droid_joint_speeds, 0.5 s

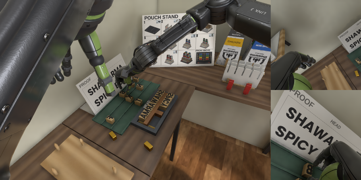R joints 102 34 -123 92 53 -50 85, 604 -176 61, 7 0 -100, 99 -8 7, 13, tips 15 27 125, 15 67 126, 6 43 74, -10 40 66, -21 39 59. L joints 98 32 -56 111 72 -114 67, 448 116 352, 0 0 -100, -100 0 0, 96, tips 15 12 123, 21 -106 124, 4 -106 125, -13 -107 122, -28 -104 102. Torso joints 355. Base. Camera 240 256 514, 44 -63 -64, -85 -52 -7

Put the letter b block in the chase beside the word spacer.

[-0.06, 0.02, -0.02, -0.15, 0.07, 0.32, -0.40, 0.86, 0.000, 0.000, 0.000, 0.000, 0.000, 0.000, 0.000, 0.000, 0.000, 0.000, 0.000, 0.000, 0.000, 0.000, 0.000, 0.00, 0.00, 0.00, 0.00, 0.00, 0.00, 0.00, 0.00, 0.000, 0.000, 0.000, 0.000, 0.000, 0.000, 0.000, 0.000, 0.000, 0.000, 0.000, 0.000, 0.000, 0.000, 0.000, 0.000, 0.000, 0.000, 0.000]
